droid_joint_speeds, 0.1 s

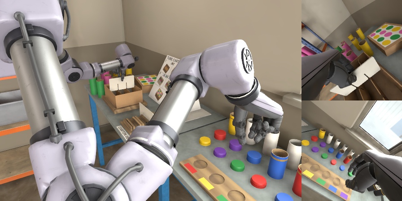R joints -6 49 132 34 -79 32, 438 -381 1073, 1 1 -100, 100 -1 1, 21, tips 15 29 124, 22 65 125, 5 65 125, -11 40 66, -27 37 60. L joints 17 27 74 -15 -86 78, 475 600 941, -2 9 -100, -8 -99 -9, 0, tips 15 -40 124, 21 -53 125, 5 -52 125, -12 -43 56, -28 -40 51. Torso joints 558. Base. Camera 36 -685 1374, 40 82 -40, 89 -46 -4

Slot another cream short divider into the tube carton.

[0.00, 0.00, 0.00, 0.00, 0.00, 0.00, 0.78, 0.000, 0.000, 0.000, 0.000, 0.000, 0.000, 0.000, 0.000, 0.000, 0.000, 0.000, 0.000, 0.000, 0.000, 0.000, 0.00, 0.00, 0.00, 0.00, 0.00, 0.00, 1.00, 0.000, 0.000, 0.000, 0.000, 0.000, 0.000, 0.000, 0.000, 0.000, 0.000, 0.000, 0.000, 0.000, 0.000, 0.000, 0.000, 0.000, 0.000, 0.00]
